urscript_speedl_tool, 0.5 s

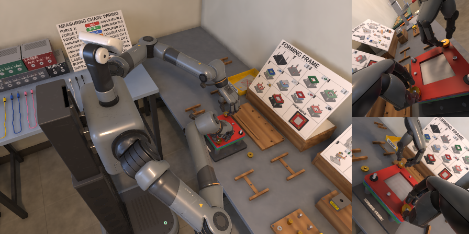R 168 883 675, 0 100 0, 77 0 64, 20, tips 17 29 123, 25 62 124, 6 69 125, -14 62 121. L 224 881 838, 1 100 0, -71 0 71, 20, tips 21 -30 123, 25 -66 124, 6 -67 124, -14 -63 121. Base. Camera 1014, -2 74 67, 100 3 0

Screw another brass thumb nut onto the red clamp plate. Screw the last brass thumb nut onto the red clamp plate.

speedl(in_tool([-0.150, 0.141, -0.026, 0.00, 0.00, -0.53]), a=5) # right
rq_move(155) # right
set_thumb([0.000, -0.021, 0.002]) # right
set_index([0.002, 0.024, 0.003]) # right
set_middle([0.000, 0.017, 0.000]) # right
set_ring([-0.003, 0.025, 0.000]) # right
speedl(in_tool([0.057, 0.158, -0.028, -0.01, -0.01, -1.04]), a=5) # left
rq_move(157) # left
set_thumb([-0.005, 0.022, 0.002]) # left
set_index([0.003, -0.015, 0.003]) # left
set_middle([0.000, -0.014, 0.000]) # left
set_ring([-0.001, -0.019, 0.000]) # left
set_base([0.000, 0.000, -0.002])
